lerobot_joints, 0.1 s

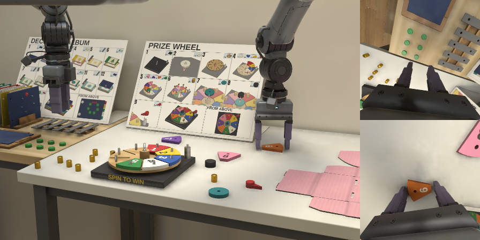R joints 74 24 -115 59 -56 3 110, 553 -247 16, 0 0 -100, -32 95 0, 68. L joints 88 59 -120 113 -61 -13 60, 379 322 109, 0 0 -100, 99 17 0, 38. Torso joints 597. Base. Camera -765 -542 421, 89 39 -24, 40 -92 -1
{"right_j1.pos": 74.5, "right_j2.pos": 24.4, "right_j3.pos": -115.2, "right_j4.pos": 59.1, "right_j5.pos": -55.8, "right_j6.pos": 3.1, "right_j7.pos": 109.9, "right_grip.pos": 72, "left_j1.pos": 87.8, "left_j2.pos": 59.1, "left_j3.pos": -119.9, "left_j4.pos": 112.8, "left_j5.pos": -60.6, "left_j6.pos": -12.9, "left_j7.pos": 60.4, "left_grip.pos": 41, "t1.pos": 596.7, "forward.pos": 0.0, "left.pos": 0.0, "turn_left.pos": 0.0}

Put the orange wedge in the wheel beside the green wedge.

{"right_j1.pos": 74.1, "right_j2.pos": 24.1, "right_j3.pos": -115.2, "right_j4.pos": 58.6, "right_j5.pos": -55.5, "right_j6.pos": 3.0, "right_j7.pos": 109.7, "right_grip.pos": 72, "left_j1.pos": 87.8, "left_j2.pos": 59.2, "left_j3.pos": -119.9, "left_j4.pos": 112.8, "left_j5.pos": -60.6, "left_j6.pos": -12.9, "left_j7.pos": 60.3, "left_grip.pos": 41, "t1.pos": 596.8, "forward.pos": -0.1, "left.pos": 0.1, "turn_left.pos": 0.0}
